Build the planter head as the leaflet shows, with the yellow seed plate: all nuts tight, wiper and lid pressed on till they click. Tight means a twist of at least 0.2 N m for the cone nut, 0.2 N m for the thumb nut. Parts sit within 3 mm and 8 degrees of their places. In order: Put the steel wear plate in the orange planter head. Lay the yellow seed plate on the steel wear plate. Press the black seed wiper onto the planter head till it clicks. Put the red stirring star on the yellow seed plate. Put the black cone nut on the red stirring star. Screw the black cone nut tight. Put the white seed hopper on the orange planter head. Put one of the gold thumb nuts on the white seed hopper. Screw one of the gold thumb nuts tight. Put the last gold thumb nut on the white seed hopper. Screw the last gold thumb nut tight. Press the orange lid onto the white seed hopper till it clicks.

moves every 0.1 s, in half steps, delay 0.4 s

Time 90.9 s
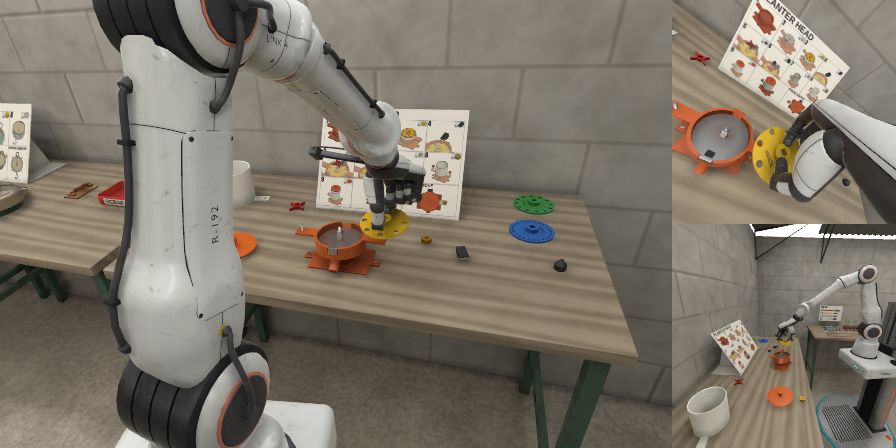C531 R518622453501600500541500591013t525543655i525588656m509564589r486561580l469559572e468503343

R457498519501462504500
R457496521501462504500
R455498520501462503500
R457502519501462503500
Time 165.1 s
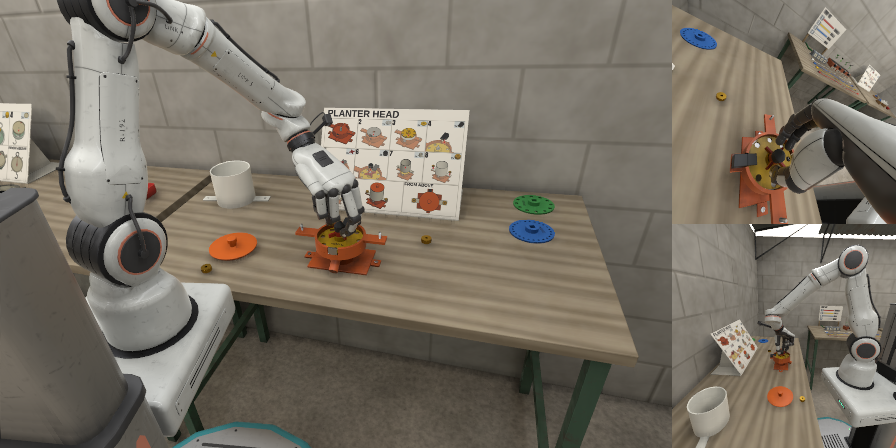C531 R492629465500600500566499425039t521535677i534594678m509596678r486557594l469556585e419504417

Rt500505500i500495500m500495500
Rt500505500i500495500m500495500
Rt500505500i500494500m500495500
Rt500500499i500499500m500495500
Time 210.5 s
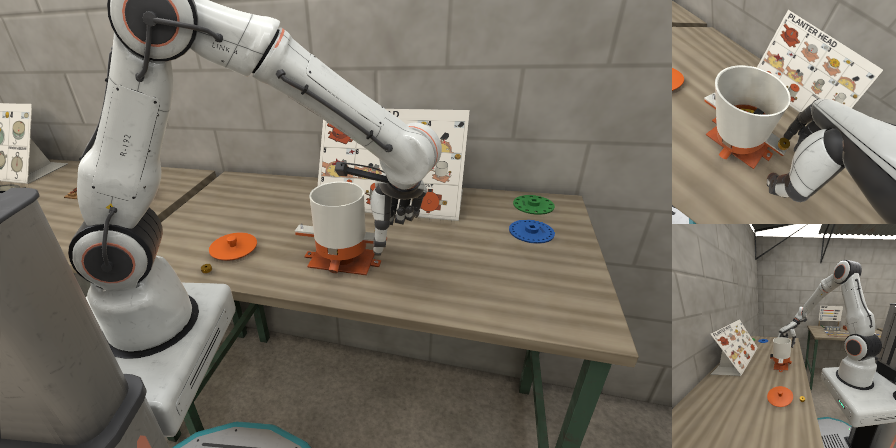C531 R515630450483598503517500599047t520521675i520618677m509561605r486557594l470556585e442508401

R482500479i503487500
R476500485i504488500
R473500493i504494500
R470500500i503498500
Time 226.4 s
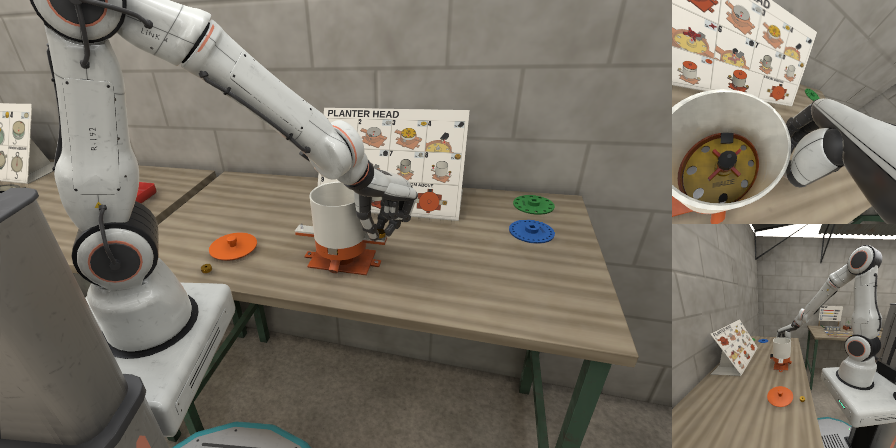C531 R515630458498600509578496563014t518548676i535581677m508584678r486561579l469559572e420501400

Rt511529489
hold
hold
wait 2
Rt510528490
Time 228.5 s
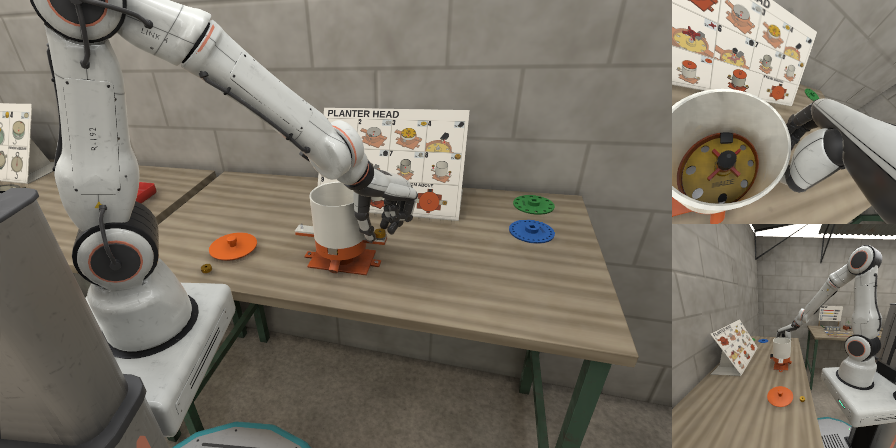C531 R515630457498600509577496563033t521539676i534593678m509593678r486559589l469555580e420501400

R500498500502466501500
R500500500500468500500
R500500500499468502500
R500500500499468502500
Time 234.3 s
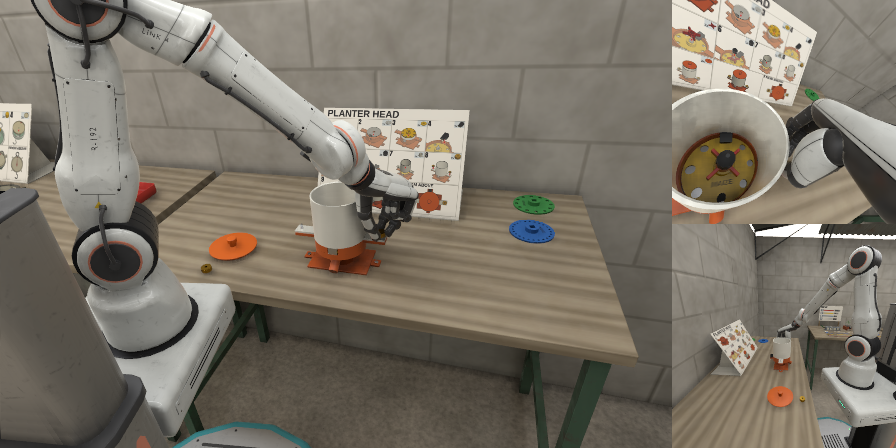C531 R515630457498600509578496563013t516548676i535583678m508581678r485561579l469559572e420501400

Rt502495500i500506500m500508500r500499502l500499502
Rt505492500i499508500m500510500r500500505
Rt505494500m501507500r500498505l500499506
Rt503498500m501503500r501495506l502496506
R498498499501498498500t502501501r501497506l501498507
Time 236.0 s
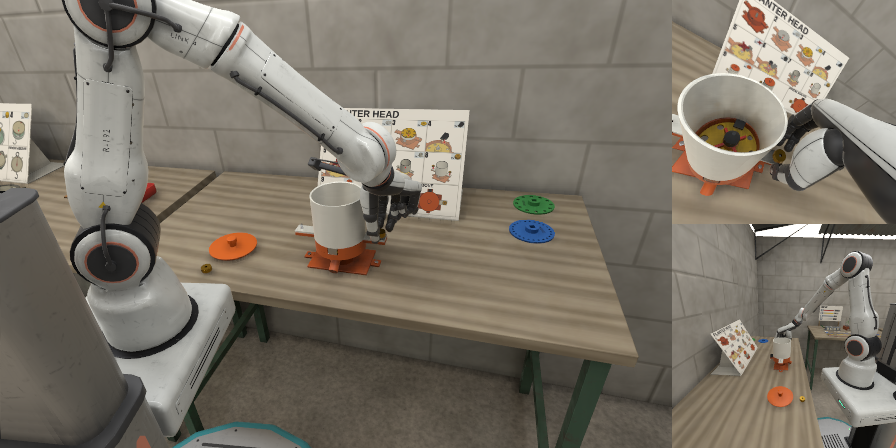C531 R516630458495600508549495587033t521539677i534593678m509593678r486557593l469555584e430504401

hold
hold
R507486498
R517476495
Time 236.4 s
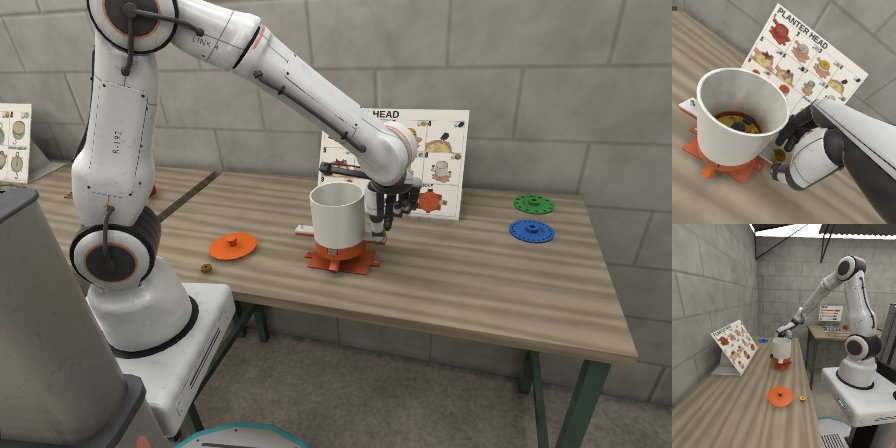C531 R516630458494600507527495596033t521539677i534593678m509593678r486557593l469555584e436506402

R519474494
R512482496
R505490498
hold
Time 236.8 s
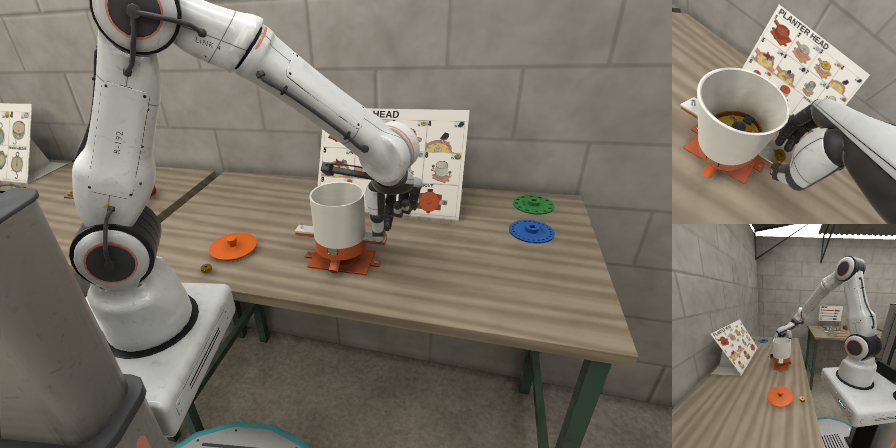C531 R516629457493600507526495596033t521539677i534593678m509593678r486557593l469555584e436506402

R500498500
hold
Ri500501500
Rt500494501i499508502m500495497
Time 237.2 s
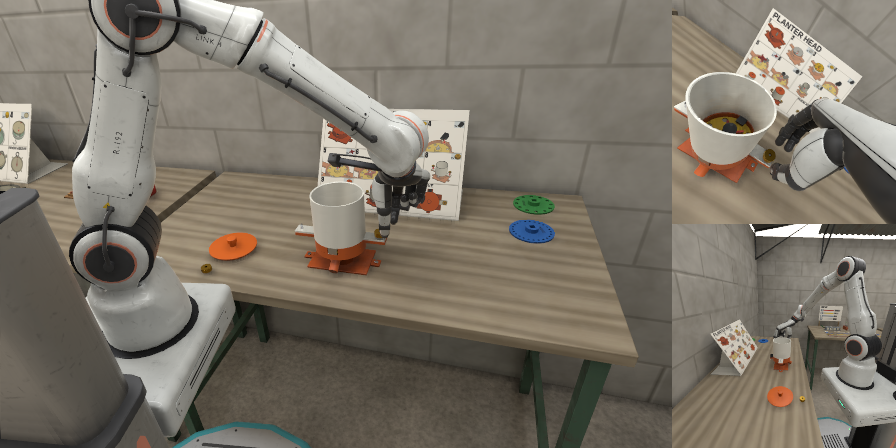C531 R519625457493600507526495596033t521539677i534593678m509593678r486557593l469555584e436506401

Rt499478503i496526504m498478480
Rt500461501i493540501m499468453
Rt500458498i493540497m501478440
Rt501469496i492527495m502493460
Rt500484496m501499483
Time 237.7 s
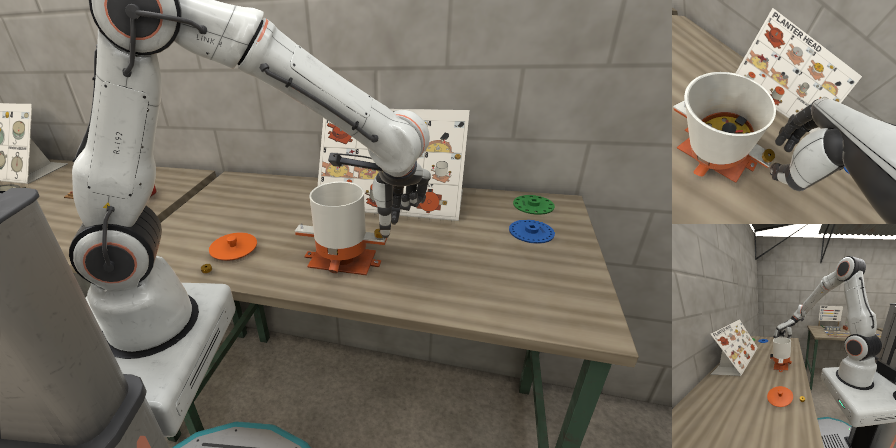C531 R520625457493600507526495596035t521538677i534596679m509592677r486557593l469555584e436506401

Rm500501493
Rm500502495
Rt500499500
hold
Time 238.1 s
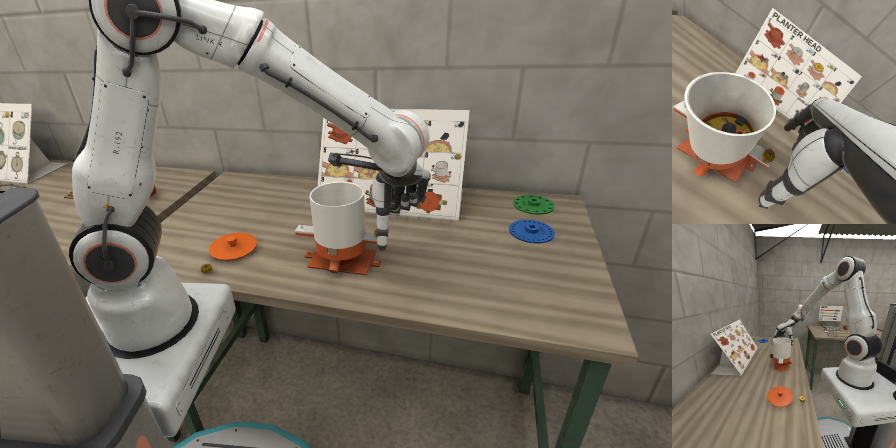C531 R520625457493600507526495596086t521494678i526642679m508560617r486557593l469555584e436506401

hold
hold
R491484495498510499500t500503501i499497501
R483468488498520499500t500508502i499492502
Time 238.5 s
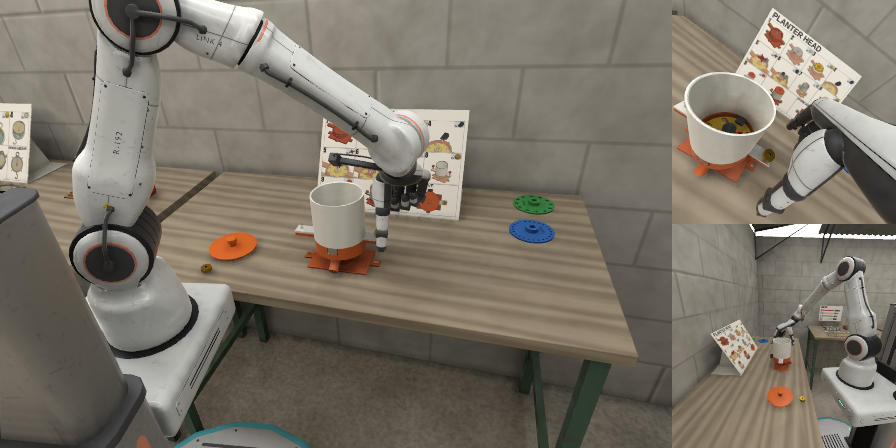C531 R520625457493600507526495596100t521484675i522648677m509562606r486557593l469555584e436506401

R474454482501528498500t500511501i499488501
R472448477501534498500t500512500i500488500
R472444477498536499500t500510499i500491499
R471444479498536499500t500511500i500489500
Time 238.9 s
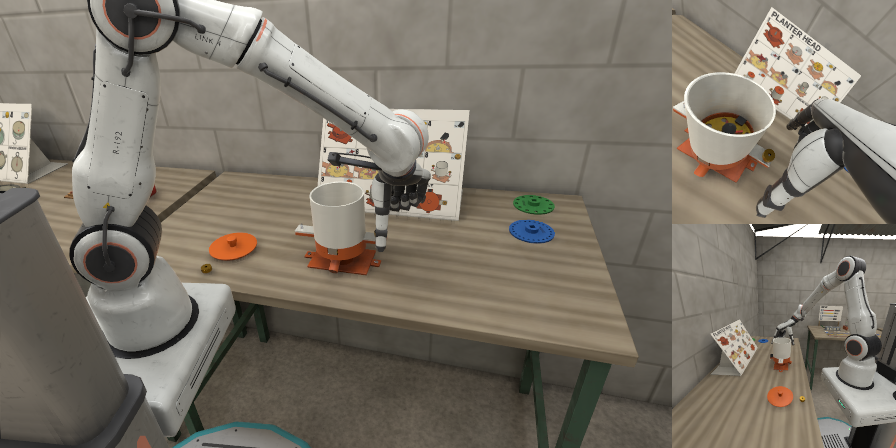C531 R519624456493600506529496596098t521485675i522647677m509562606r486557593l469555584e434505401

R471444481498536499500t500513500i500488500
R468446482496536499500t500513500i500488500
R460450488496534501500t500511500i500488496
R453456496497534501500t500509498i500488488
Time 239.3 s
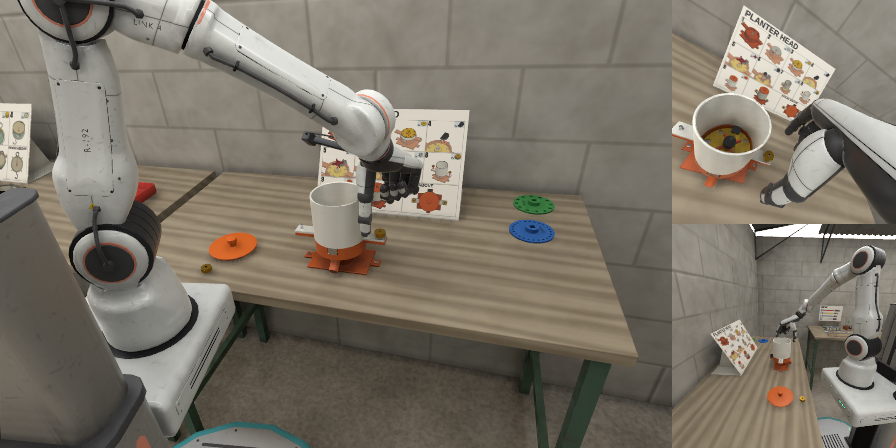C531 R515615452495600508548495587077t521499677i521632678m509562606r486557593l469555584e416501397

R448464503497530501500t500509491i502488480
R445472506497526501500t501510484i503490484
R449478507497522501500t500505489i501497492
R470488506498512499500t500503492i500497498
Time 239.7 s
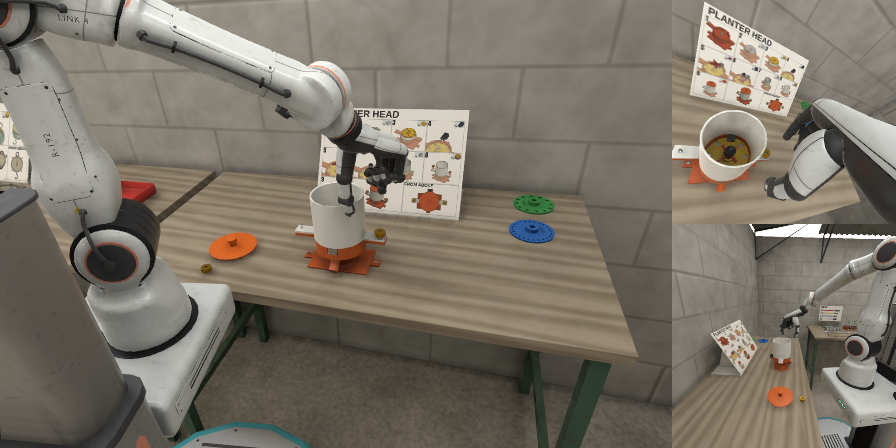C531 R507602448498600508573496568051t521516676i521614677m509562606r486557593l469555584e395500392

R492496504t501506492i500497500
R501500503497500501500t501505493
R500500500t501503496
Rt501502499
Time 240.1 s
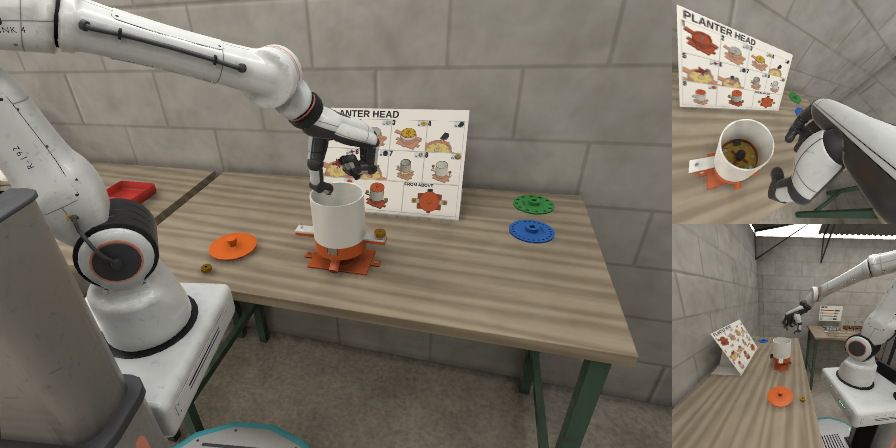C531 R495596449500600508586496551031t522528662i524600656m509562606r486557593l469555584e379504384

Rt501502500
Rt500503500i500499500m500500499
R502500501t500504500i500497499m500500497r500501498l501500499
Rt500501500i500499500m500499500r500500501l501500500
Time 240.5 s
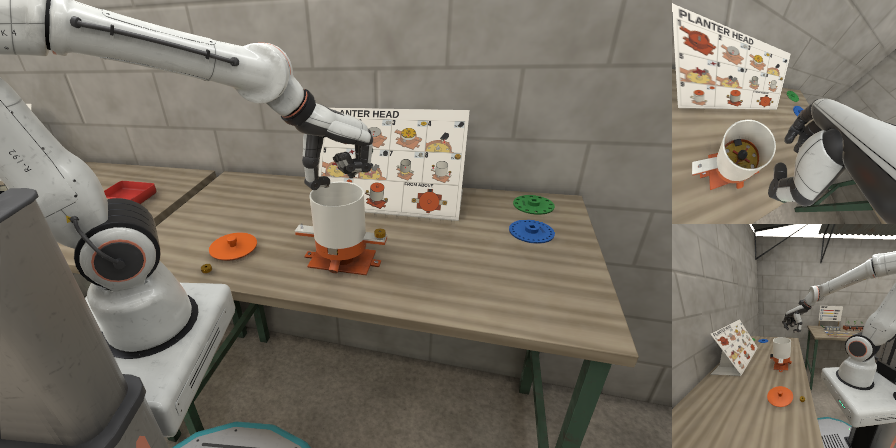C531 R494595449501600507587496549025t523533654i524597656m509562606r486557593l469555584e378504383

R502500501i500501500m500500501r500500501
hold
hold
R498504523497508501500
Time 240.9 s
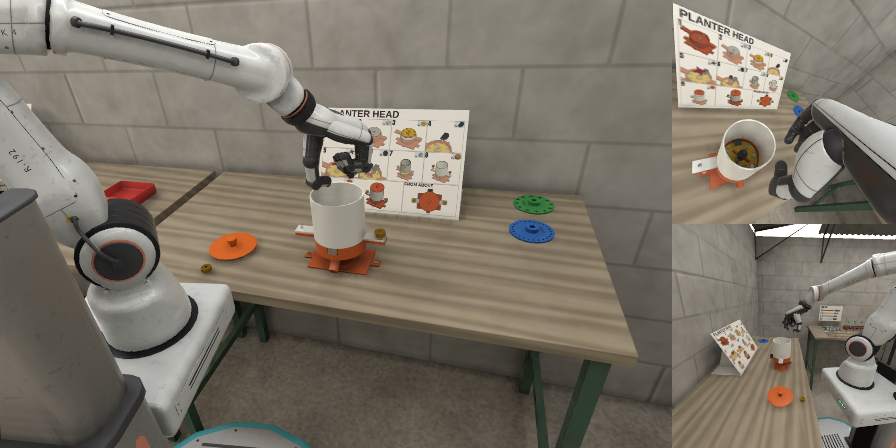C531 R495595449501600507587496549020t524537654i524595656m509562604r486557592l470555584e378504383

R497508545496516501500
R497510556496520501500
R496508554496520501500
R491508554496524501500
R484510556497528501500
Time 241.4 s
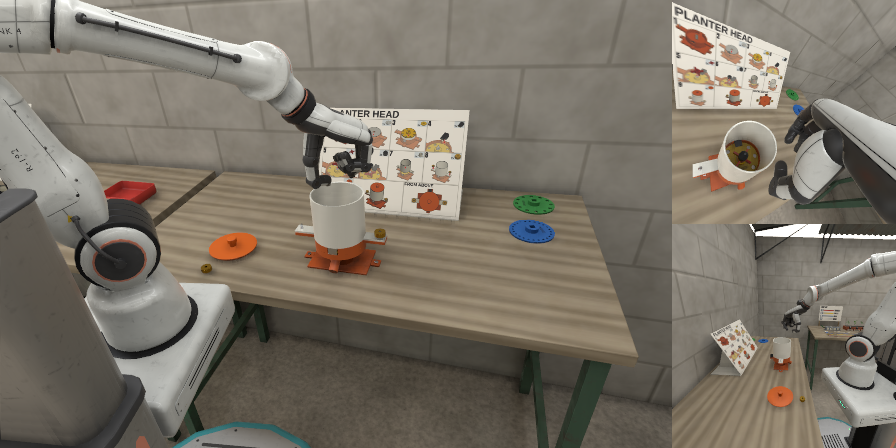C531 R495596452500600506589497546022t524536654i524597656m509562605r486557594l470555584e379504382

R477510553497532501500
R471510545497534501500
R462510535498534499500
R452510523498536499500
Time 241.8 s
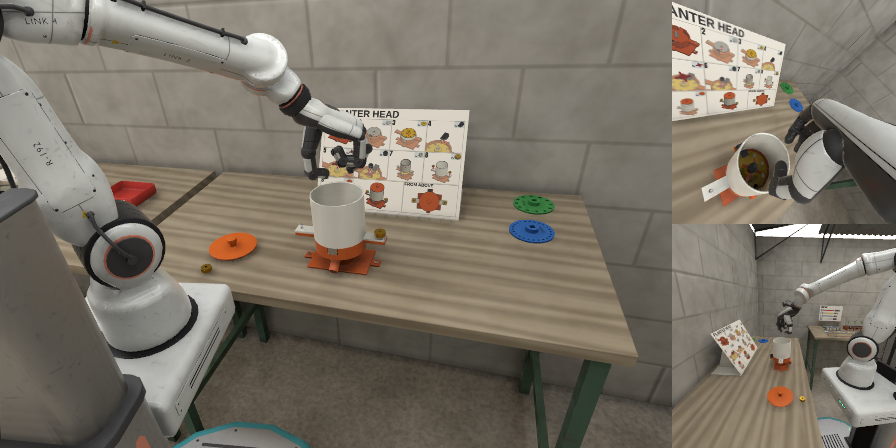C531 R493598464500600502595499530022t524536654i524597656m509562605r486557594l470555584e389502382

R445508510499536502500
R442506501499536502500
R439508498499536502500
R437508497499536504500
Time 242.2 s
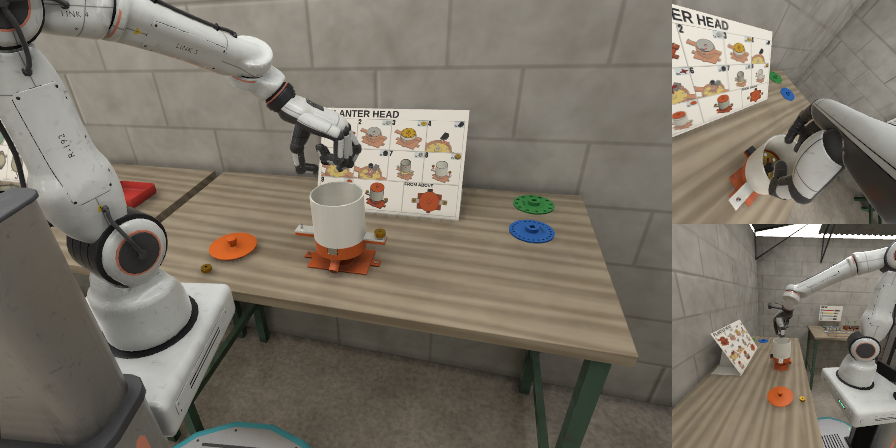C531 R486600473501600501600499504022t524536654i524597656m509562605r486557594l470555584e398500386

R438508495499536504500
R438510495499536504500
R436512494498536506500
R434514494498536506500
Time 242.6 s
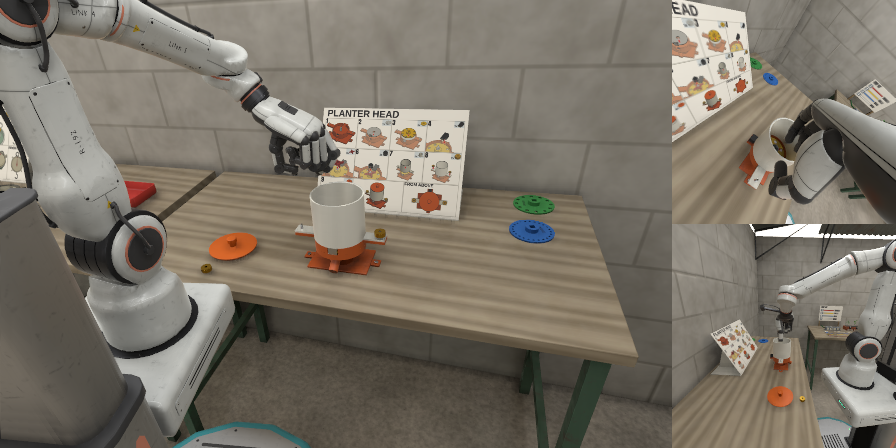C531 R473602474502600501597498476022t524536654i524597656m509562605r486557594l470555584e401500388

R427524491498534506500
R417534488499532504500
R415544483499526504500
R414554478500520506500
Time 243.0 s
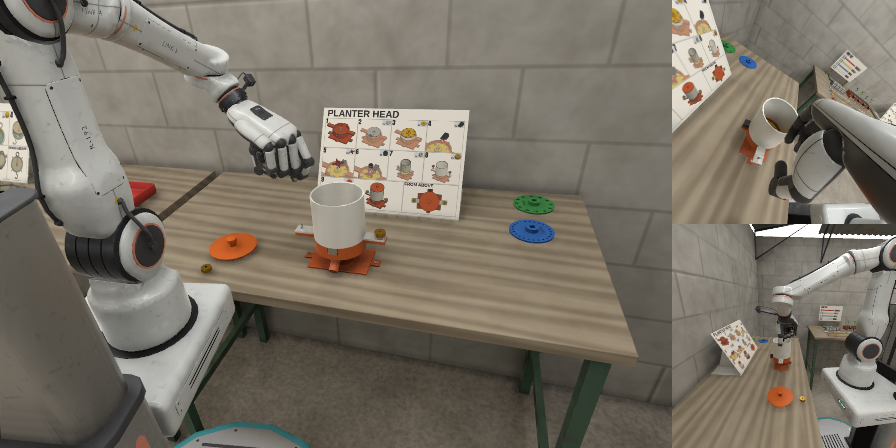C531 R460603473502600501587499450022t524536654i524597656m509562605r486557594l470555584e403500392

R418562475500514506500
R418566473500508506500
R418566473498506506500
R419566471
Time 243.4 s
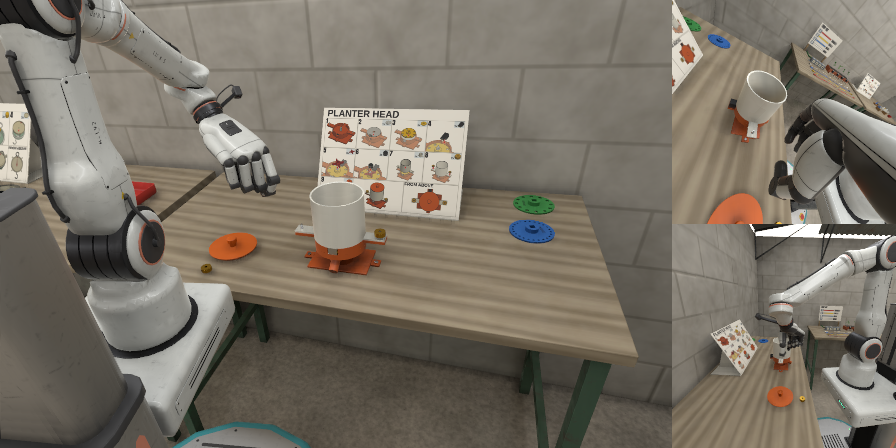C531 R445610472503600500575498434022t524536654i524597656m509562605r486557594l470555584e404500398

R420568474501504504500
R422570475
R435570479500504506500
R451572483
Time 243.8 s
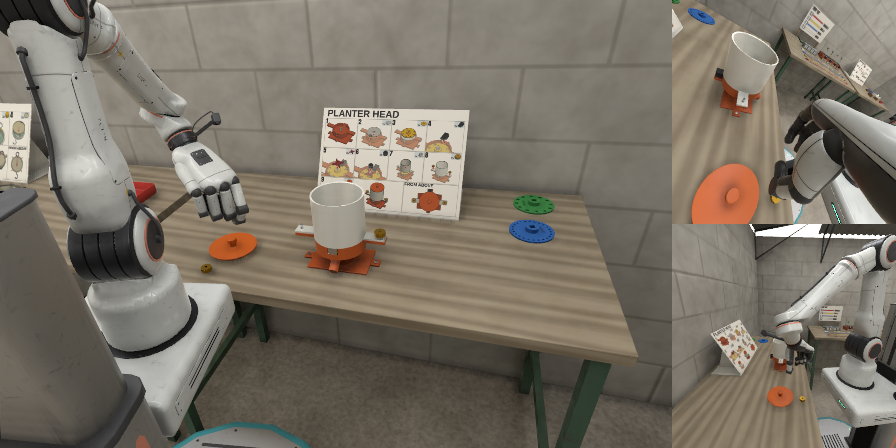C531 R425625466502600500569498428022t524536654i524597656m509562605r486557594l470555584e403500404

R470564489
R487552493
R499532497
R501512498
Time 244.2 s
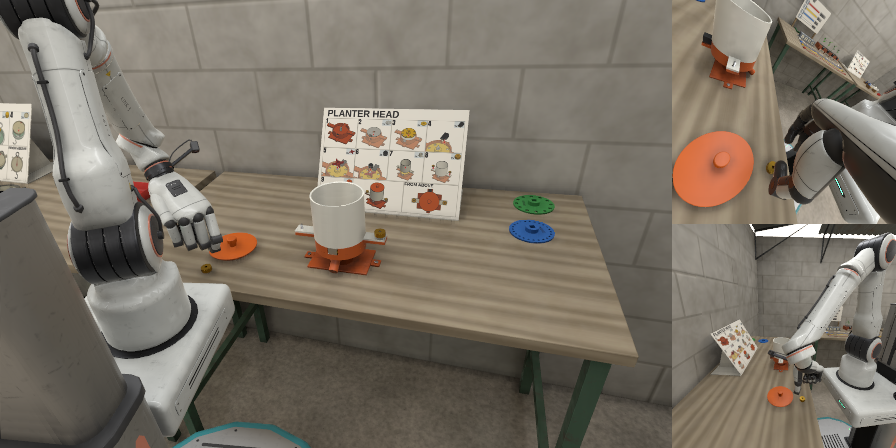C531 R409641462503600500567498426022t524536654i524597656m509562605r486557594l470555584e399502413

hold
hold
hold
R503502499499502502500
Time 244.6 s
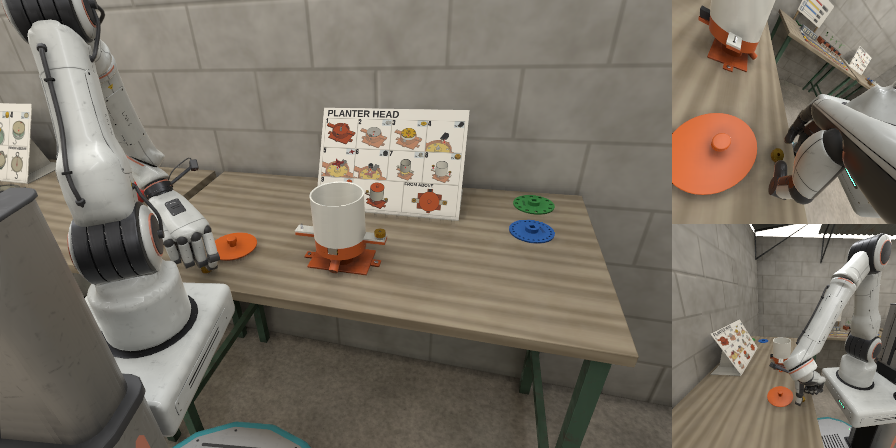C531 R407650461501600500567499426022t524536654i524597656m509562605r486557594l470555584e396504422

R503506499
R503510499
R503510499502500501500
R503510499
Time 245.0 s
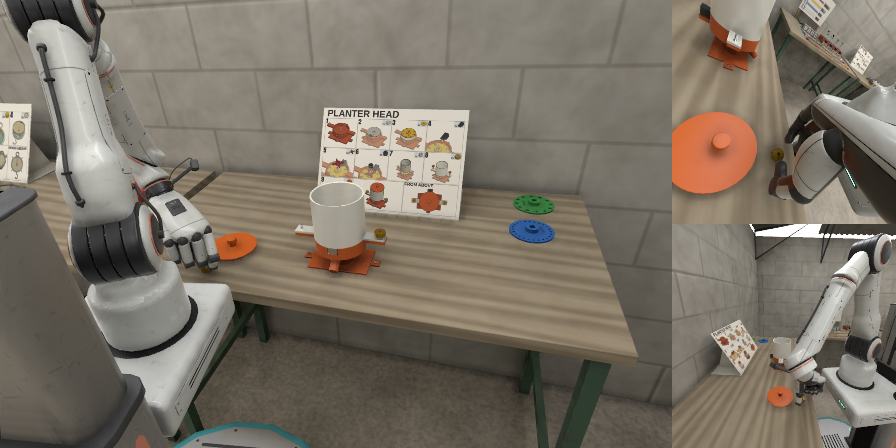C531 R406650461500600500567500426022t524536654i524597656m509562605r486557594l470555584e396504422

R501510498
R501510498
R501510498
R503508499
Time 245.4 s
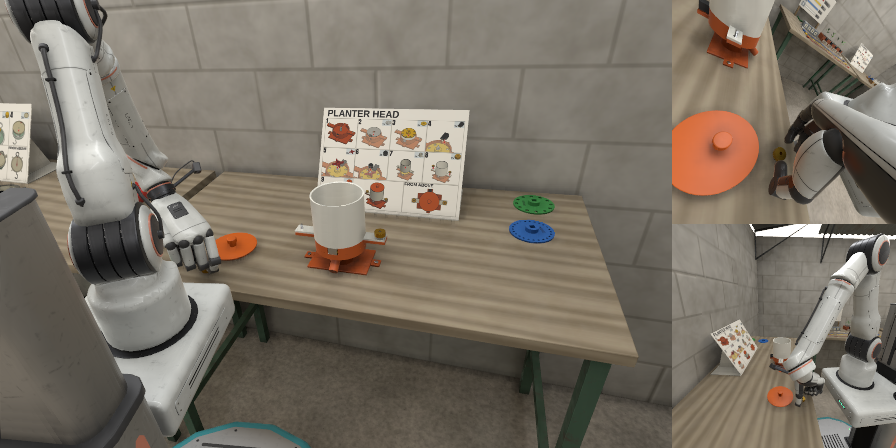C531 R407652461500600500567500426022t524536654i524597656m509562605r486557594l470555584e396505423

R503508499
R501508498
R500506500
R500504500
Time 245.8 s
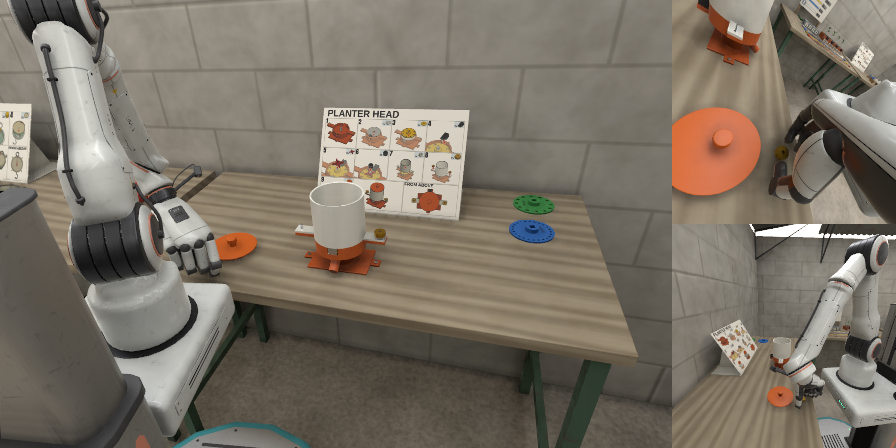C531 R407655461500600500567500426022t524536654i524597656m509562605r486557594l470555584e396505425

R500504500
R501498498
R502498501i500500501
hold
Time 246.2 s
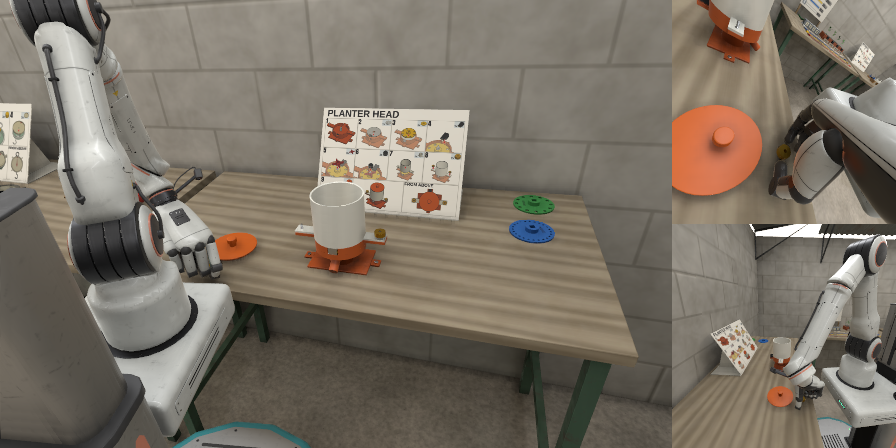C531 R407656461500600500567500426022t524536654i524597656m509562605r486557594l470555584e395506427

hold
hold
hold
Rt501503500i500497500
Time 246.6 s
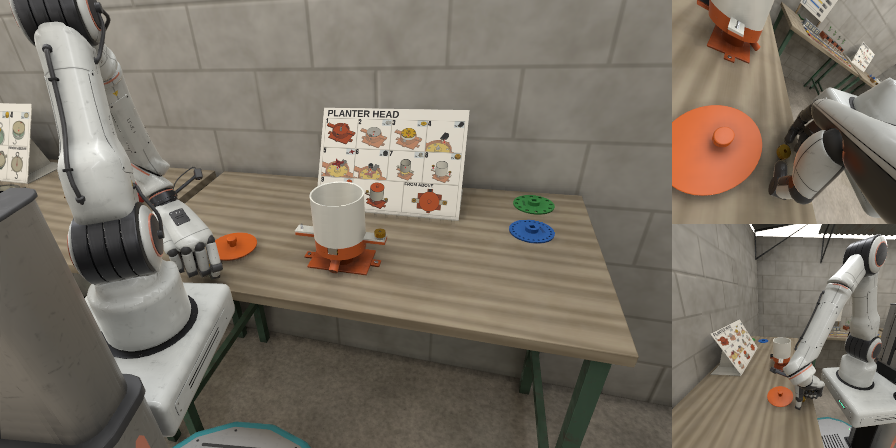C531 R407656461500600500567500426022t524536654i524597656m509562605r486557594l470555584e395506427

Rt501505500i501495500
Ri500495500
Rt500503500i500495500
Ri500495500
Rt500502500i501495500
Rt500502500i501495500
Rt500503500i501495500
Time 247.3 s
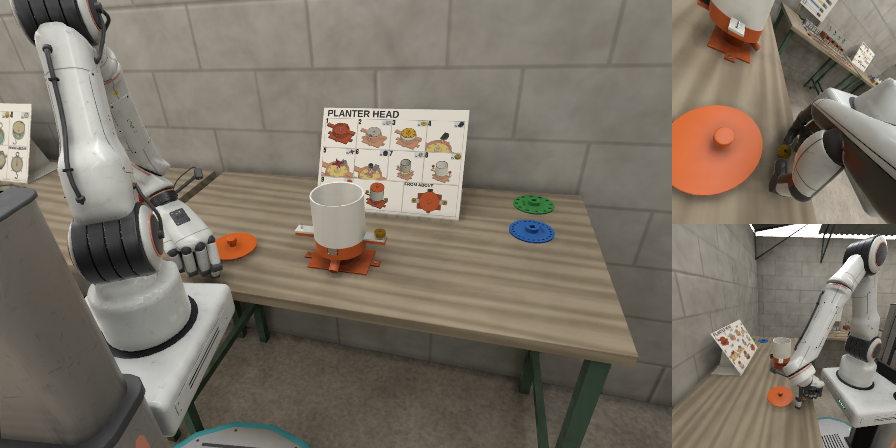C531 R407656461500600500567500426015t525541654i525592656m509562605r486557594l470555584e395506427

Rt500501499i500498499
Rt501508497i501492496m500500497r500501497l500501497
Rt501515493i502486492m500499495r500500496l501500496
Rt502517493i503484492r500500496l501501496
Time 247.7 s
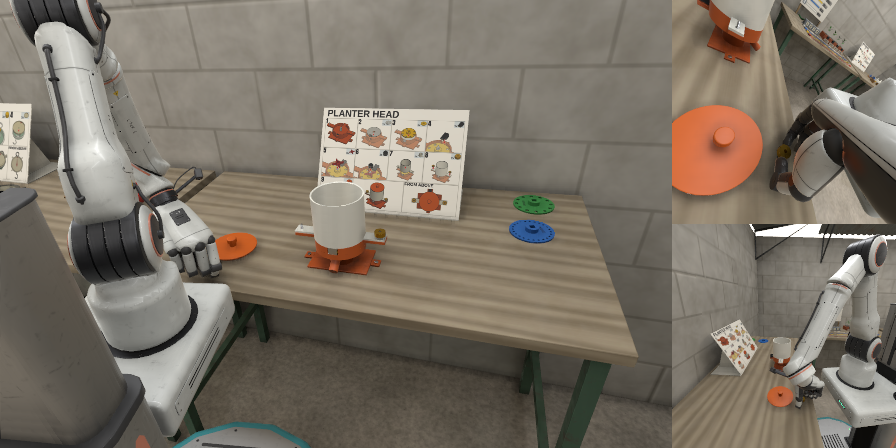C531 R407656461500600500567500426010t525543654i525587656m509562605r486557594l470555584e395506427

Rt502518493i503483492m500500495r500500496l501501496
Rm500500495r500500496
Rm500500496r500501496l500501497
R501494498m500500496r499501496l500501497
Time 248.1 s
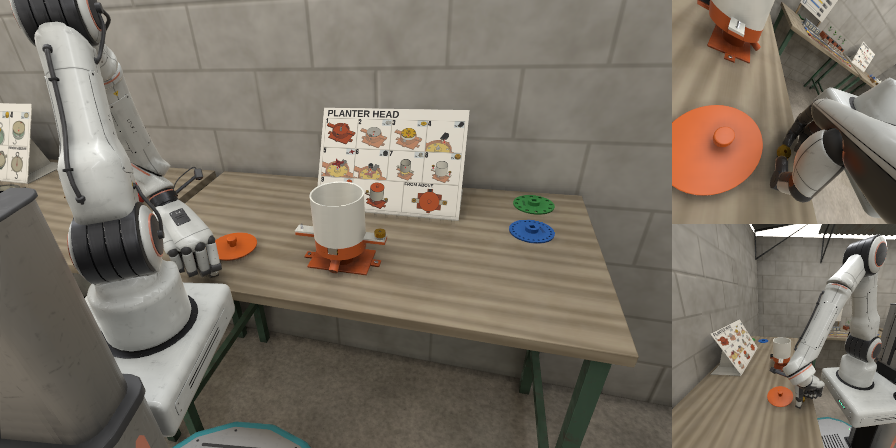C531 R407657461500600500567500426007t524545654i525585655m509562602r486557591l470556582e395506427

R503474499500502500500m500500496r499501496l500501497
R510452501500504500500m500500496r499501496l500501497
R540446508500514500500m500501497l500501497
R569452514500528500500
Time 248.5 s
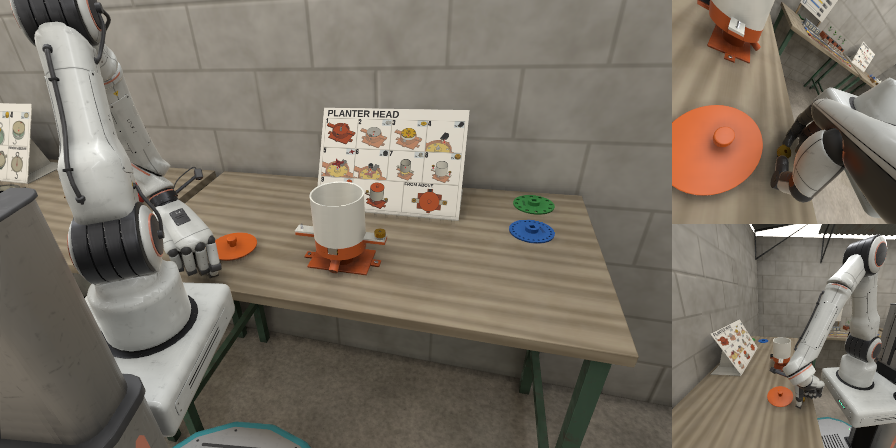C531 R407656461500600500567500426006t524545654i525584656m509561596r486557586l470557577e395506427

R587456518498536499500m500502498r500502499
R595458521498536499500
R595464519499536497500
R593464518499538497500r500502499
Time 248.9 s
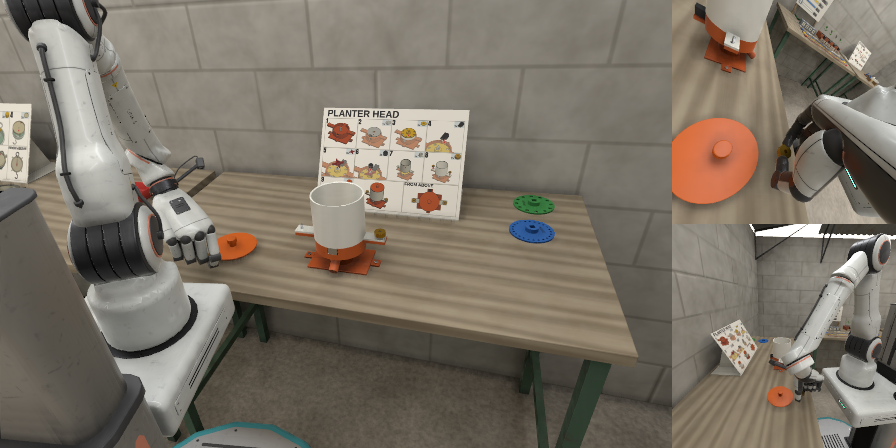C531 R410648462499600501563501422007t524545654i525584656m509562591r486559581l469559573e399504420

R593464518499538497500
R595462521499536496500
R595462519499536496500
R593464518499536497500
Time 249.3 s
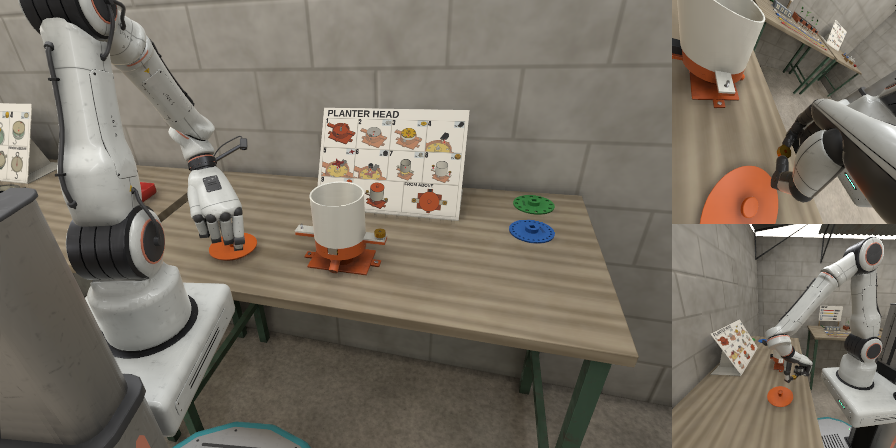C531 R429639466498600500540501408008t524545654i525584656m509564589r486560580l469559572e406503420

R588478516499532497500
R578496513499526497500
R557514507
R534524501501504496500
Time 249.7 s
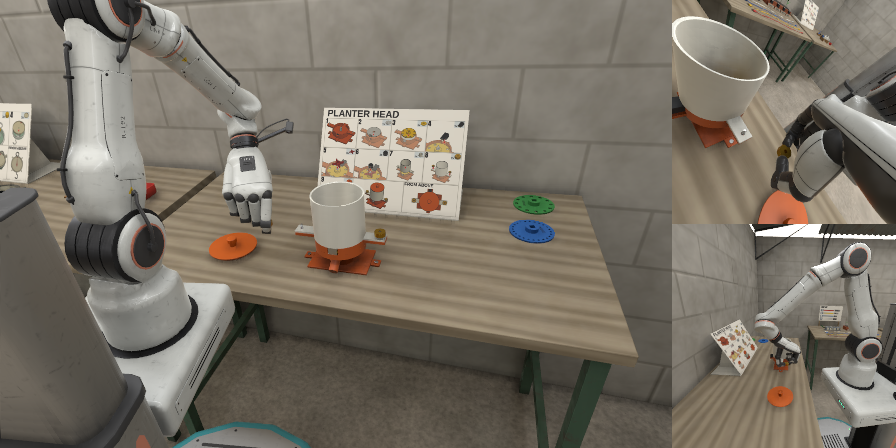C531 R450631470499600500513501401008t524545654i525584656m509564589r486562579l469559572e414505423

R513518498501500496500
hold
hold
hold
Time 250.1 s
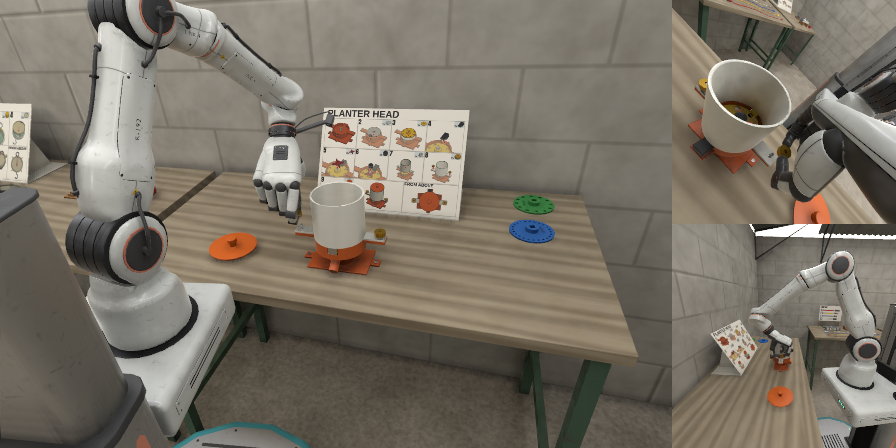C531 R465628473498600500495499400008t524545654i525584656m509564589r486562579l469559572e423509430

hold
hold
R499498497
hold
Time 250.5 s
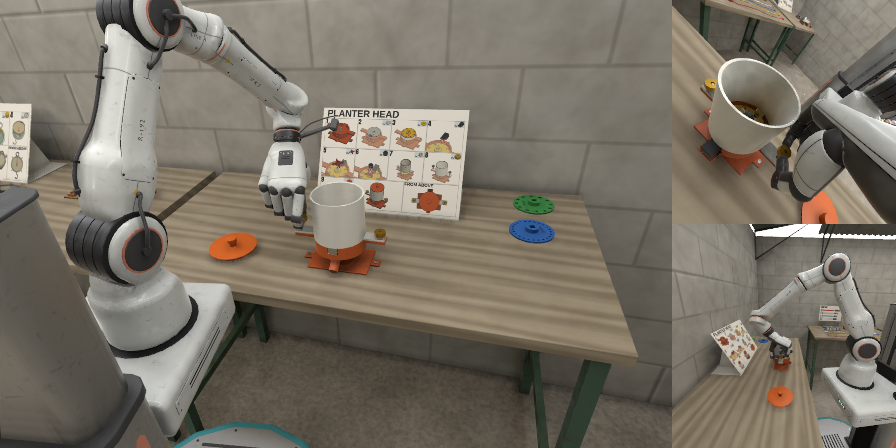C531 R468632473500600500494500400008t524545654i525584656m509564589r486562579l469559572e424510431

R499498497
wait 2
R498500499
R496504499
R494508498
R497510497
R499510497
R501510498
